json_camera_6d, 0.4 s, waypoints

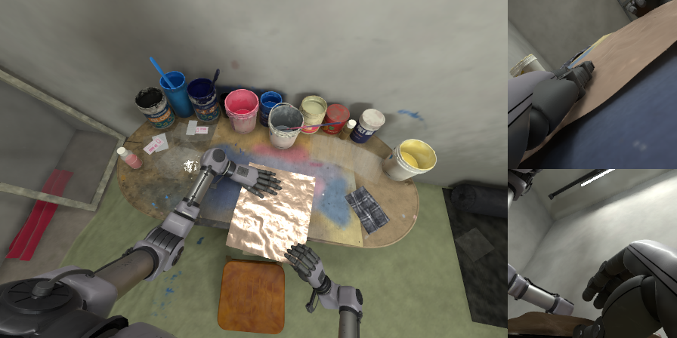R 114 292 680, -79 -53 32, 5 -57 -82, 27, tips 15 26 125, 22 68 125, 5 68 125, -13 68 122, -32 68 109. L 9 84 836, 38 49 79, -88 -7 47, 30, tips 56 -104 74, 30 -144 97, 5 -153 102, -20 -145 98, -44 -123 85. Base. Camera 1248, 0 -42 -91
{"right": {"position": [0.114, 0.292, 0.680], "rotation": [-0.613, 0.631, -0.475, 0.050, -0.569, -0.821], "gripper": 0.027, "thumb": [0.015, 0.026, 0.125], "index": [0.022, 0.068, 0.125], "middle": [0.005, 0.068, 0.125], "ring": [-0.013, 0.068, 0.122], "little": [-0.032, 0.068, 0.109]}, "left": {"position": [0.009, 0.084, 0.836], "rotation": [-0.282, 0.872, -0.401, -0.880, -0.067, 0.471], "gripper": 0.030, "thumb": [0.056, -0.104, 0.074], "index": [0.030, -0.144, 0.097], "middle": [0.005, -0.153, 0.102], "ring": [-0.020, -0.145, 0.098], "little": [-0.044, -0.123, 0.085]}, "base": [0.000, 0.000, 0.000]}

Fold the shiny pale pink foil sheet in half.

{"right": {"position": [0.114, 0.290, 0.675], "rotation": [-0.613, 0.630, -0.476, 0.052, -0.569, -0.821], "gripper": 0.013, "thumb": [0.015, 0.034, 0.125], "index": [0.022, 0.060, 0.125], "middle": [0.005, 0.060, 0.125], "ring": [-0.012, 0.060, 0.122], "little": [-0.031, 0.061, 0.109]}, "left": {"position": [0.007, 0.088, 0.839], "rotation": [-0.282, 0.869, -0.408, -0.890, -0.078, 0.449], "gripper": 0.014, "thumb": [0.056, -0.104, 0.074], "index": [0.030, -0.141, 0.100], "middle": [0.005, -0.146, 0.110], "ring": [-0.020, -0.142, 0.099], "little": [-0.044, -0.124, 0.084]}, "base": [0.000, 0.000, 0.000]}
